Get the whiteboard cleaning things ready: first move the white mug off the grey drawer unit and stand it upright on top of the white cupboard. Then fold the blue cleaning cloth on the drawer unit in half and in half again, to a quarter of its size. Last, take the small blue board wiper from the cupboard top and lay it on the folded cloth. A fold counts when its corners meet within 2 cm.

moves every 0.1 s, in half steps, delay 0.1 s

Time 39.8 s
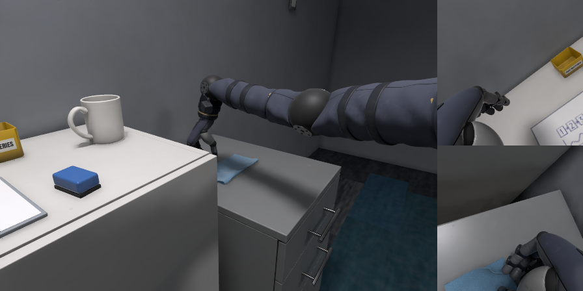C521 R490590433540592497409540508014t515532624i521561626m504562625r487561622l472563610e547540379 L405491290500600500579500439096t515512623i521394624m504394625r487393622l472396602e432489210

R518488497502498528500t500503500i500498500m500499500r500497500l500497500
R522494497502500530500t500505498i500497499m500498499r500503500l500502500
R524496496501498533500t500499500i501500500m501500500l500503500
R524496496501498533500t499496501i500503501m500499501
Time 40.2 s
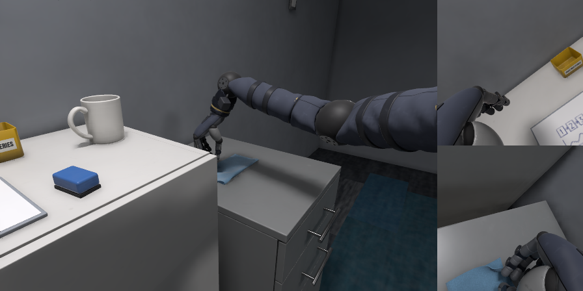C521 R494587432522598498403522507007t516537623i521558625m504561625r487557622l472559610e563547381 L405490290500600500579500438096t515512623i521394624m504394625r487393622l472396602e432489210

R524496496502500530500i500503501
R522496497501500529500
R518496497501498526500
R513498498501498519500
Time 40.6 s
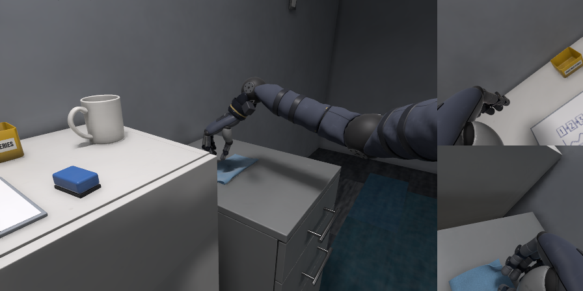C521 R498586431498600500400498506012t515534624i521560625m504560626r487561622l472562610e579553380 L405490290500600500579500439096t515512623i521394624m504394625r487393622l472396602e432489210

R509500499501500512500
R504500499500500507500
hold
hold
